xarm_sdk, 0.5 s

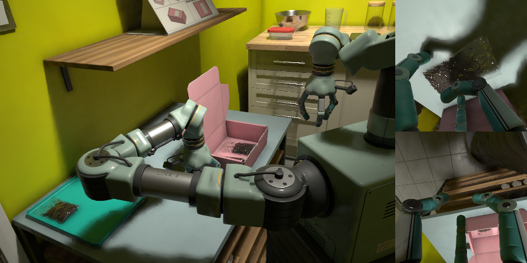R 384 -139 943, 0 1 -100, 1 100 1, 47, tips 0 -32 146, 27 16 146, -27 16 146. L 373 277 816, 1 -2 -100, 74 67 0, 88, tips 0 -24 108, 57 -33 146, -57 -33 147. Base. Camera -357 476 1413, 85 -24 -48, -32 -94 -8
right.set_servo_cartesian([384.3, -138.9, 943.4, 179.7, 0.0, 179.6])
right.set_gripper_position(280)
right.move_thumb(0.0, -31.7, 146.2)
right.move_index(26.7, 15.6, 146.1)
right.move_middle(-27.5, 15.8, 146.4)
left.set_servo_cartesian([373.1, 276.7, 816.1, -179.9, 1.3, 132.4])
left.set_gripper_position(524)
left.move_thumb(0.0, -24.4, 108.0)
left.move_index(56.6, -33.0, 146.2)
left.move_middle(-56.7, -32.7, 146.9)
base.move(0.0, 0.0, 0.0)

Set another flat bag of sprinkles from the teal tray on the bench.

right.set_servo_cartesian([384.2, -138.8, 943.5, 179.7, 0.0, 179.6])
right.set_gripper_position(279)
right.move_thumb(0.0, -32.2, 145.8)
right.move_index(26.7, 15.6, 145.9)
right.move_middle(-27.6, 15.7, 146.3)
left.set_servo_cartesian([370.3, 277.4, 816.6, -180.1, 3.2, 131.0])
left.move_thumb(0.0, -23.9, 108.3)
left.move_index(56.5, -32.0, 147.2)
left.move_middle(-56.9, -32.9, 146.9)
base.move(0.0, 0.1, 0.0)
